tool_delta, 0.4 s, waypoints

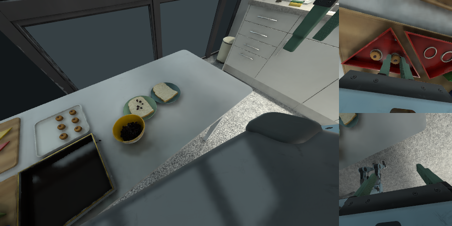R 317 112 288, 0 100 0, 89 0 45, 110. L -744 414 -218, 0 100 0, 80 0 60, 24. Base. Camera 443, 0 81 58, 100 0 0

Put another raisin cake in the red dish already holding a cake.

L500501502499500500497 B500500500
